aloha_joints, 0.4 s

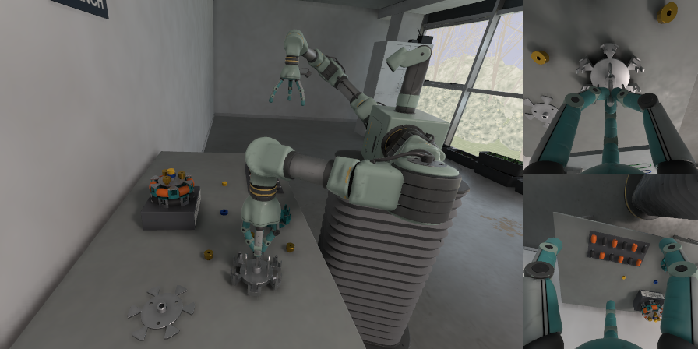R joints 130 39 -97 90 -111 138 92, 452 -228 364, 0 0 -100, 0 100 0, 142, tips 0 -82 147, 71 41 147, -71 41 147. L joints 115 76 -117 102 -118 104 -151, 420 476 93, 0 0 -100, -80 -60 0, 4, tips 0 9 147, 9 -5 146, -9 -5 146. Torso joints 336. Base. Camera 343 962 513, 15 -90 -41, -98 -20 7
[2.004, 1.318, -2.036, 1.782, -2.054, 1.823, -2.632, 0.03, 0.000, 0.009, 0.147, 0.009, -0.005, 0.146, -0.009, -0.005, 0.146, 2.267, 0.687, -1.692, 1.575, -1.937, 2.408, 1.599, 1.00, 0.000, -0.082, 0.147, 0.071, 0.041, 0.147, -0.071, 0.041, 0.147, 0.336, 0.000, 0.000, 0.000]

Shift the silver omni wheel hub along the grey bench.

[1.983, 1.320, -2.035, 1.783, -2.051, 1.797, -2.619, 0.03, 0.000, -0.007, 0.138, -0.010, 0.008, 0.132, 0.010, 0.006, 0.133, 2.267, 0.687, -1.691, 1.576, -1.937, 2.408, 1.600, 1.00, 0.000, -0.082, 0.147, 0.071, 0.041, 0.147, -0.071, 0.041, 0.147, 0.337, 0.000, 0.000, -0.001]
